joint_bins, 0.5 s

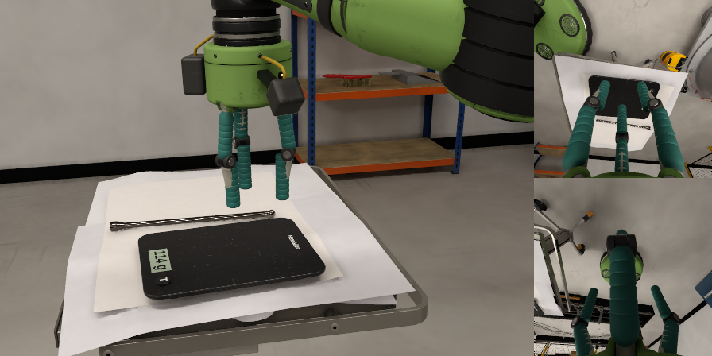R joints 105 54 -97 84 -82 96 -150, 516 -329 994, 0 0 -100, 0 -100 0, 102. L joints 53 80 -43 104 87 -102 15, 404 433 941, 0 -1 -100, 10 99 -1, 46. Torso joints 680. Camera 61 883 1150, 55 -76 -33, -81 -58 -2

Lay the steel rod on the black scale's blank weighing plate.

128 128 128 128 128 128 128 255 177 67 58 74 109 149 123 115 128
